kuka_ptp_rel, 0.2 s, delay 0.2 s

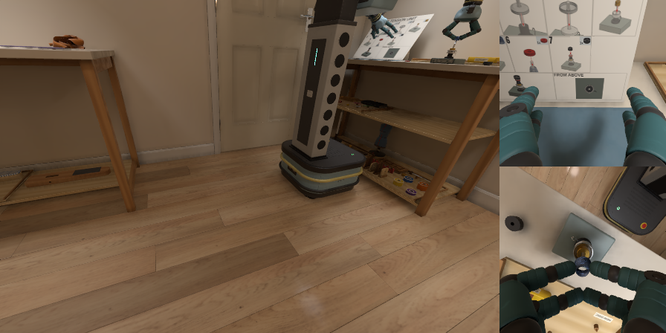R joints 47 70 -52 124 -103 95 108, 388 -276 847, 0 0 -100, -51 86 0, 13, tips 19 -14 109, 19 15 108, -19 7 108, -19 -6 108. L joints 72 69 -87 132 -159 66 -10, 530 222 911, 82 0 -57, 0 -100 0, 112, tips 19 66 131, 19 -66 131, -19 -66 131, -19 66 131. Torso joints 623. Base. Camera -903 -949 775, 35 81 -48, 93 -38 3

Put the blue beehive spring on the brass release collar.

R: PTP_REL {A1 -0.39, A2 0.01, A3 -0.25, A4 -0.11, A5 -0.43, A6 -0.49, A7 -0.09}
R: GRIP(0.0)
